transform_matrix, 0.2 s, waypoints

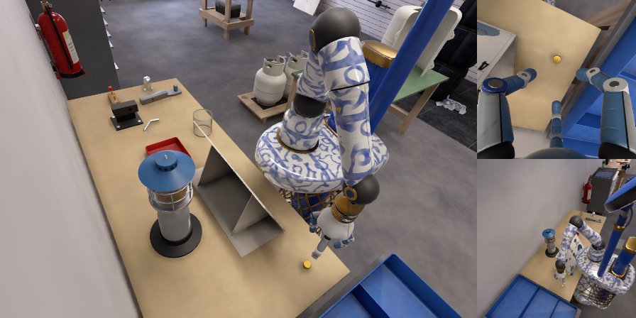R 193 364 171, 1 1 -100, 0 100 1, 71, tips 0 -44 146, 38 21 146, -38 22 146. Base. Camera 616 558 839, -35 -61 -71, -91 40 10
matrix: -1.000 -0.003 0.008 0.193 -0.003 1.000 0.006 0.364 -0.008 0.006 -1.000 0.171; gripper: 0.071; thumb: 0.000 -0.044 0.146; index: 0.038 0.021 0.146; middle: -0.038 0.022 0.146
base: 0.000 0.000 0.000

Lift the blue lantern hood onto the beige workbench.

matrix: -1.000 -0.003 0.004 0.195 -0.003 1.000 0.001 0.366 -0.004 0.001 -1.000 0.217; gripper: 0.072; index: 0.038 0.022 0.146
